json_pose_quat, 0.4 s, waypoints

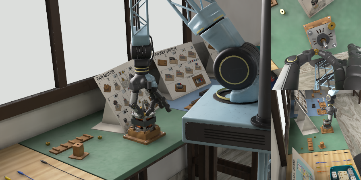R 504 -225 935, 0 1 -100, -60 -80 -1, 7, tips 0 -14 176, 30 108 170, 0 16 176, -30 107 170. Base. Camera -184 1257 1524, 42 -86 -29, -90 -42 -6
{"arm": {"position": [0.504, -0.225, 0.935], "rotation": [0.005, -0.949, 0.316, 0.003], "gripper": 0.007, "thumb": [0.000, -0.014, 0.176], "index": [0.030, 0.108, 0.170], "middle": [0.000, 0.016, 0.176], "ring": [-0.030, 0.107, 0.170]}, "base": [0.000, 0.000, 0.000]}

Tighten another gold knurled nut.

{"arm": {"position": [0.505, -0.229, 0.935], "rotation": [0.000, -0.768, 0.641, -0.001], "gripper": 0.000, "thumb": [0.000, -0.003, 0.172], "index": [0.030, 0.101, 0.174], "middle": [0.000, 0.009, 0.173], "ring": [-0.030, 0.099, 0.174]}}
